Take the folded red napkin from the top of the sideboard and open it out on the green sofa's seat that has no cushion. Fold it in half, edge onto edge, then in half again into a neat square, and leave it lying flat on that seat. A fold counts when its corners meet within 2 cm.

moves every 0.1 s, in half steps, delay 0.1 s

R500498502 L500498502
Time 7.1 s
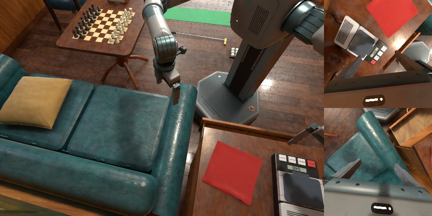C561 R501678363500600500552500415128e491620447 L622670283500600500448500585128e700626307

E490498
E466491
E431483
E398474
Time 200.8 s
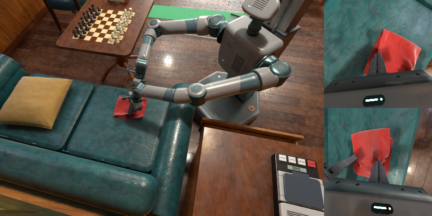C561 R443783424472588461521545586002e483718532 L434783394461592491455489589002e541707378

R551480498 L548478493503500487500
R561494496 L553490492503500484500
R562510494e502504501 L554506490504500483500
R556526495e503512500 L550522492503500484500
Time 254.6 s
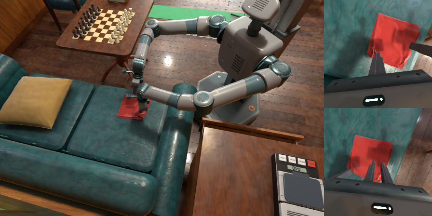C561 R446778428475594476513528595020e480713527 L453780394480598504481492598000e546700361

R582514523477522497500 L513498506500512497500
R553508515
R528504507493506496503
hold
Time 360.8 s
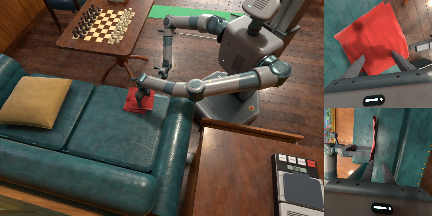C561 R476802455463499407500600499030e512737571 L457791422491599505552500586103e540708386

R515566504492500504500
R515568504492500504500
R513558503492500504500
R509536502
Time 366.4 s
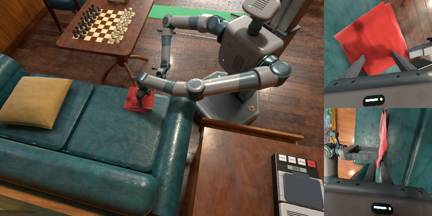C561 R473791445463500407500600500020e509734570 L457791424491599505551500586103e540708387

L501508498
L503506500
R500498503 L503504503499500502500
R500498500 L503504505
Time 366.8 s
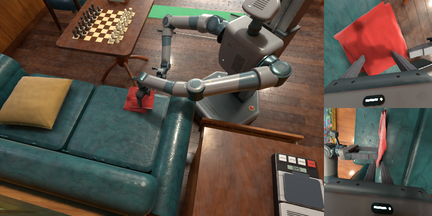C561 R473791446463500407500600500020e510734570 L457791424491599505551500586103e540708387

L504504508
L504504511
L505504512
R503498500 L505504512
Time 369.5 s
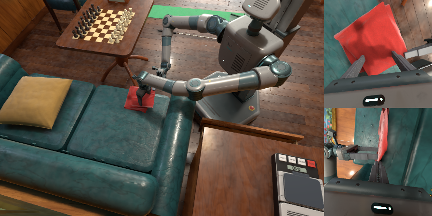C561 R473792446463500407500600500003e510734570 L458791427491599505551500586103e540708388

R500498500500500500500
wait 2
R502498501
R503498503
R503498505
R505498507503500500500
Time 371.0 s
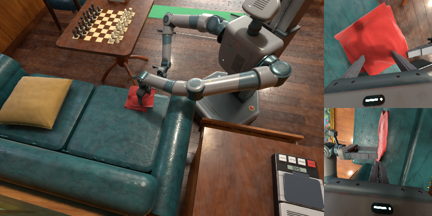C561 R474791449463503407501600503003e511732572 L458791427491599505551500586104e540708388

R503500505
hold
L501508498
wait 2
R502498504503500500500
R503498505504500498500
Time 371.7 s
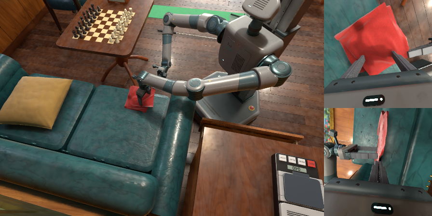C561 R474792449463503407501600503003e511731573 L458791427491599505551500586104e540708388

R503496505508500496500
R505496507511500496500
R504496508511500496500
R505496509511500496500
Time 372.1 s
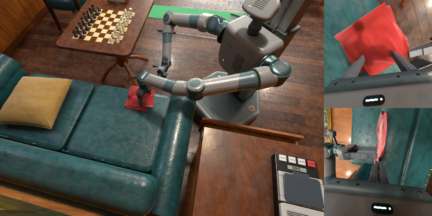C561 R475791450463507407503600507003e511729574 L458791427491599505551500586104e540708388

R505496509511500496500
R505498509512500495500
R504498508511500496500
R505498507508500496500
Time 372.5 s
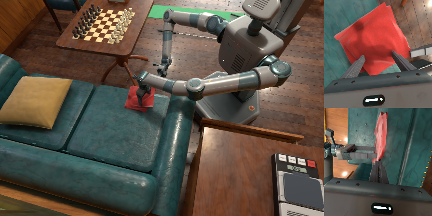C561 R475791451463514408505599513003e512726576 L458791427491599505551500586104e540708388

hold
R503498503503500500500
hold
hold
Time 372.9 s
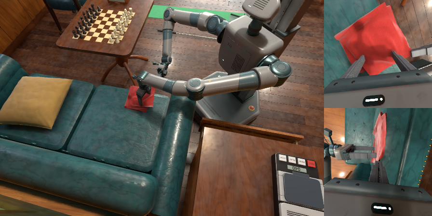C561 R475791452463517409506599516003e512725577 L458791427491599505551500586104e540708388

hold
R503498503503500500500
R502498504504500498500
R503496505508500496500
R505496507511500496500
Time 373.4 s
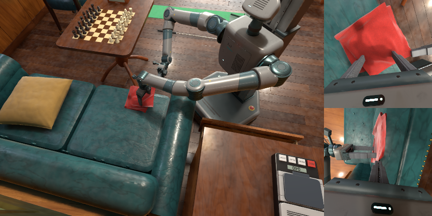C561 R475791452463519409507598518003e513724577 L458791427491599505551500586104e540708388

R505496507511500496500
R504496508511500496500
R504496508511500496500
R504494508511500496500
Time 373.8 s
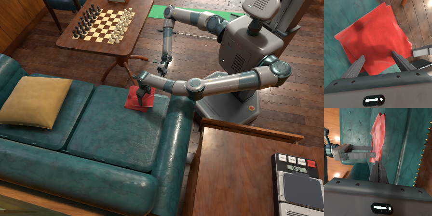C561 R476791454464526411509597524002e513721579 L458791427491599505551500586104e540708388

R505496507511500496500
R505496504508500496497
hold
hold
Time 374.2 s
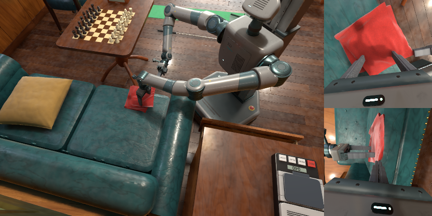C561 R476790454464531412511595528002e514719580 L458791427491599505551500586104e540708388

R503498500500498500509
hold
R502498501
hold
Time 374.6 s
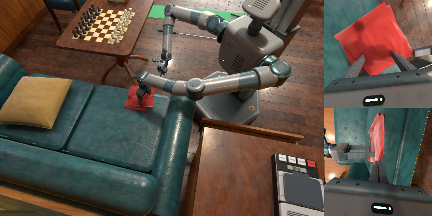C561 R476790454465530411511595528002e514718580 L458791427491599505551500586104e540708388

hold
hold
R503498500502500501518
hold
hold
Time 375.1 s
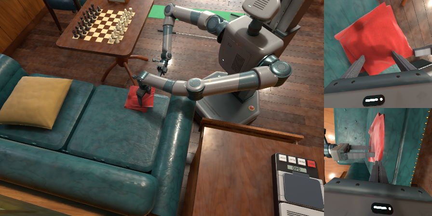C561 R476790454465531412511595529016e514718580 L458791427491599505551500586104e540708388

hold
R500498500498502499520
R500500503497502500500
R501502508493502502500
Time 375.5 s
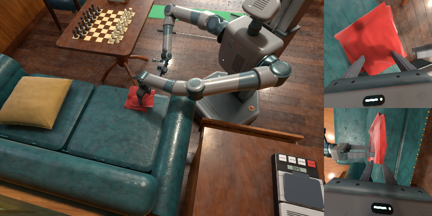C561 R476790455464530412511595528040e514718580 L458791427491599505551500586104e540708388

R504504517486500507500
R504506524480500509500
R501508524475498511500
R492510522474498510500
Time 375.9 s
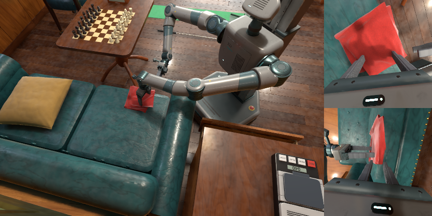C561 R477791457463523410508597521040e515720580 L458791427491599505551500586103e540708388

R483512517473498511500
R476514514474500510500
R475512511477500509500
R480506509481500508500
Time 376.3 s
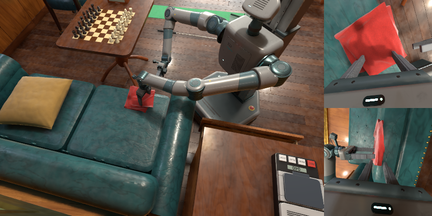C561 R473794460463506407502600505040e514726577 L458791427491599505551500586104e540708388

R488504505
hold
hold
hold
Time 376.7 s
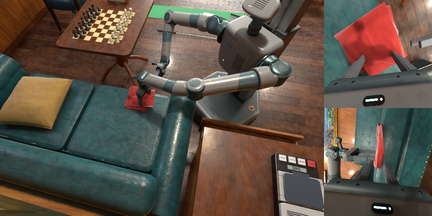C561 R472794461463500407500600500040e513729576 L458791427491599505551500586104e540708388

R500498500
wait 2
L501508493
L499508489
L498508483
L498508477
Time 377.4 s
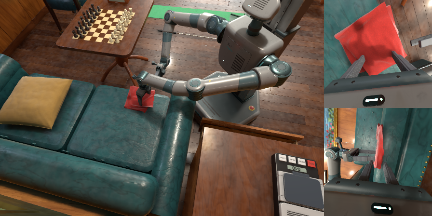C561 R472794461463500407500600500040e513729576 L458791427491599505551500586104e540709387

L498508475
L496508476
L497508479
L498508483
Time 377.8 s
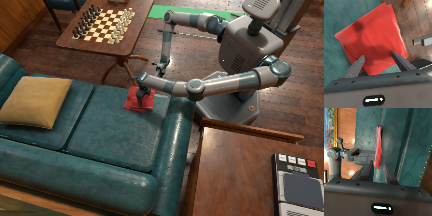C561 R471794461463500407500600500040e513729576 L457791424491599505551500586104e540709386

hold
hold
hold
hold
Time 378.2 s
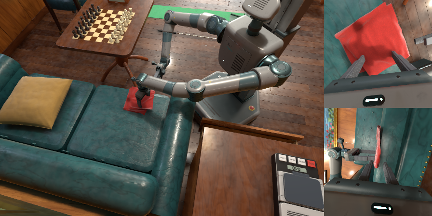C561 R471794461463500407500600500040e513729576 L457791423491599505551500586104e540709386

L502508491
L500508487
L498508483
L497508479
L497508479
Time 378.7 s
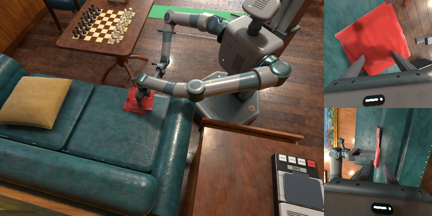C561 R471794461463500407500600500040e513729576 L456791421491599505551500586104e540709385

L498508480
hold
hold
hold
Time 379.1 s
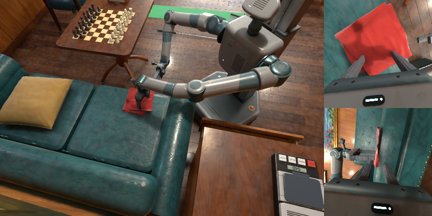C561 R471794461463500407500600500040e513729576 L456791419491599505551500586104e540709385

hold
R504496495500500500497 L503508497
R508494491500500500496 L503508503
R513492485 L507508511
R515492479500500500497 L508508519
R515492476 L509508523
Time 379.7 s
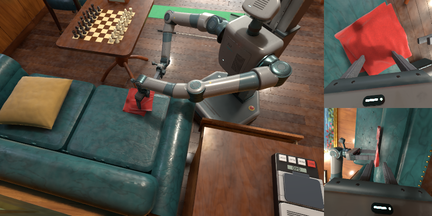C561 R472794460463500407500600500033e513729576 L456791420491599505551500586103e540709385

R510492475500500500497 L508508525
R506492477 L508508522
R506492477500500500497 L506508521
R505494478 L506508518e496498515
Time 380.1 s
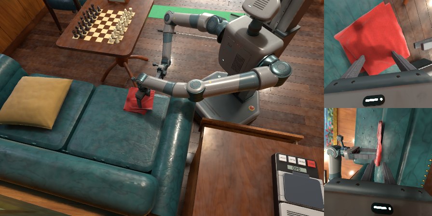C561 R474793456463500407500600501027e513731575 L457791423491599505551500586103e540709386

R504496483500500500497e492506491 L506508515e499498514
Le497500510
hold
L503508503
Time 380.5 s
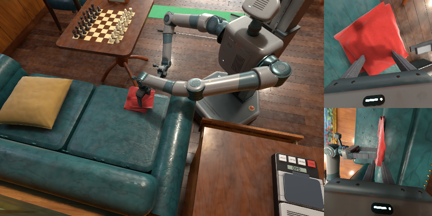C561 R475792453463500407500600500024e512731574 L458791425491599505551500586103e540708387

hold
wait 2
R500498497
R501496493
R499496486
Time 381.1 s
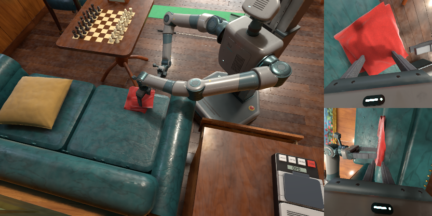C561 R474792453463500407500600500024e512731574 L458791425491599505551500586103e540708387

R500494482
R497494479
R497494479
R497494479
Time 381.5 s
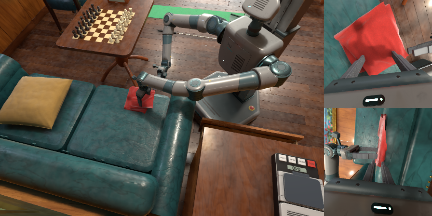C561 R474792450463500407500600501024e511732573 L458791425491599505551500586103e540708387

R498494480499500502495
R499492486
R500490490500500500496
R499488494
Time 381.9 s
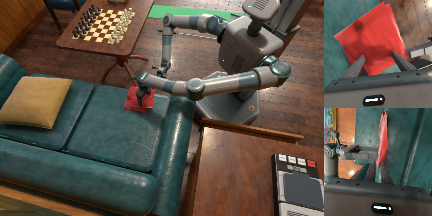C561 R473791448463500407499600500015e511733572 L458791425491599505551500586103e540708387

R501488496
R501492496
R499494494
R499496494
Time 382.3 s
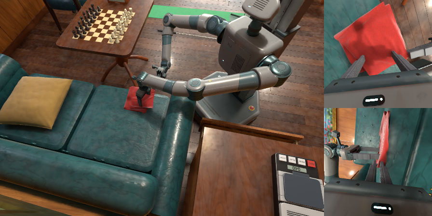C561 R473790447463500407500600500015e511733572 L458791425491599505551500586103e540708387

R499498494
hold
hold
hold
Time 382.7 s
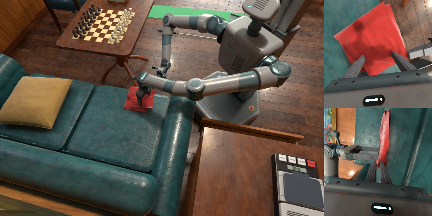C561 R473790446463500407500600500015e510733571 L458791425491599505551500586103e540708387

R501498498500500500495
hold
R501500498500500500497
hold
R500500500500500500497
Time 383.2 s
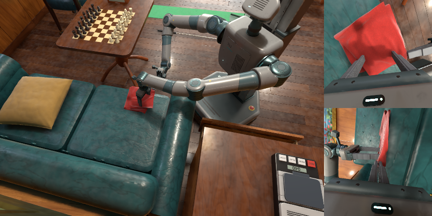C561 R473790446463500407500600500004e510733571 L458791425491599505551500586103e540708387

hold
R502500501
hold
hold
R500498500500500500505
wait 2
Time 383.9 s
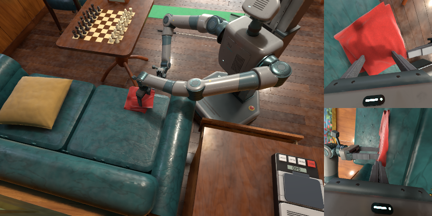C561 R473790446463500407500600500002e510733571 L458791425491599505551500586103e540708387

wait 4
L502498501
L502488501
L503472500
L505458494497496500490
L517458480498486499490
